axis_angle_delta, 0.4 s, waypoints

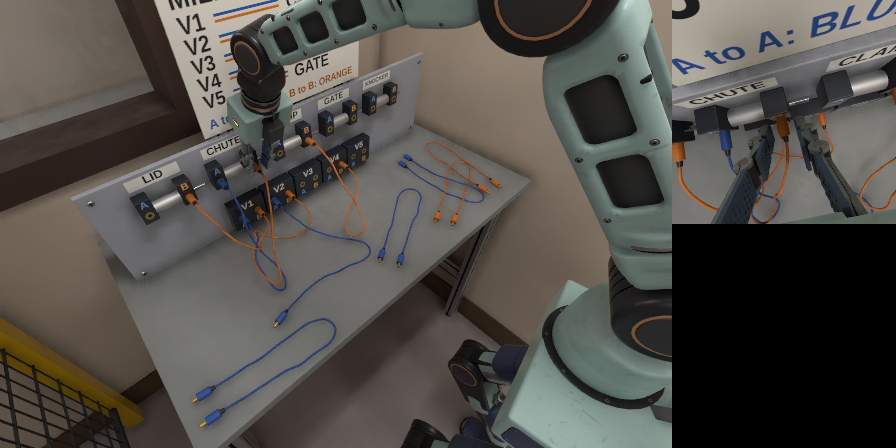R 695 50 995, 40 -6 -92, -16 -99 0, 30. Camera 179 384 1420, 46 -51 -72, -77 -64 -4

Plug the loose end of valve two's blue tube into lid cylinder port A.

position: -6.7 2.2 1.7; rotation: 0.02 0.02 1.00 14.7
